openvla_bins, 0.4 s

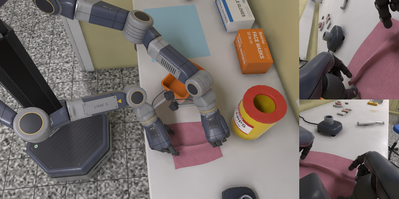R 88 153 912, 50 36 79, 17 85 -49, 42, tips 15 8 124, 15 86 125, 7 43 74, -10 40 66, -21 39 59. L 230 138 920, 34 41 84, -17 -86 49, 12, tips 15 -28 124, 15 -66 126, 7 -43 74, -10 -40 66, -21 -39 59. Camera 900, -1 -49 -87

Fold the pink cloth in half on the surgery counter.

127 123 131 128 128 128 110 128 128 128 128 128 128 128 128 128 128 128 128 128 128 128 128 127 128 128 128 130 32 128 128 128 128 128 128 128 128 128 128 128 128 128 128 128
